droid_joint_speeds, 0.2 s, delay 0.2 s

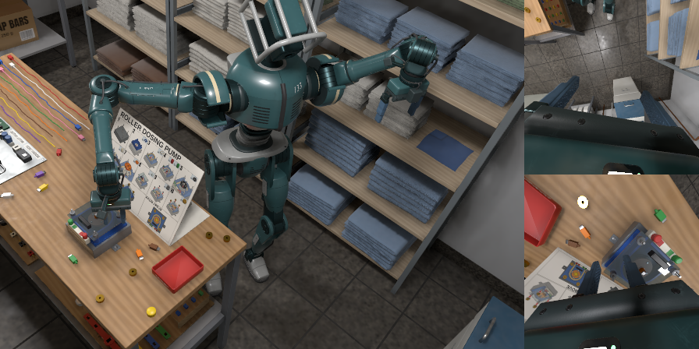R joints 85 115 -98 107 -92 78 5, 225 -579 1005, 0 0 -100, -22 -98 0, 41. L joints 141 41 -102 85 128 -115 48, 397 232 1390, 0 0 -100, 0 100 0, 110. Torso joints 496. Base. Camera 1167 -654 2206, -59 36 -72, 40 91 12

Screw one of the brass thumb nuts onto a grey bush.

[-0.23, -0.81, -0.24, -0.63, 0.08, -0.51, -0.51, 0.63, 0.00, 0.00, 0.00, 0.00, 0.00, 0.00, 0.00, 0.00, 0.000, 0.000, 0.000, 0.00]
